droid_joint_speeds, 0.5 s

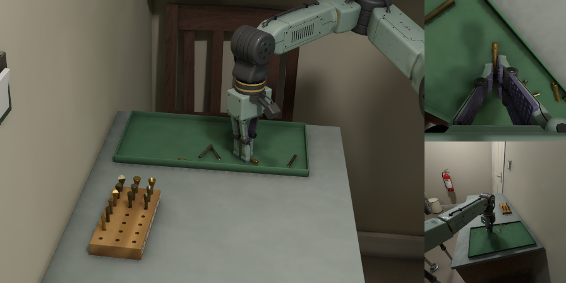R joints 73 98 -87 122 99 -88 96, 626 -82 22, 0 0 -100, 73 68 0, 5. Torso joints 601. Base. Camera 635 1270 790, 4 -87 -49, -100 -7 4

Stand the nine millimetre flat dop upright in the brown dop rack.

[0.01, 0.00, 0.00, 0.00, 0.00, 0.00, -0.01, 0.84, 0.000, 0.000, 0.000, 0.000]
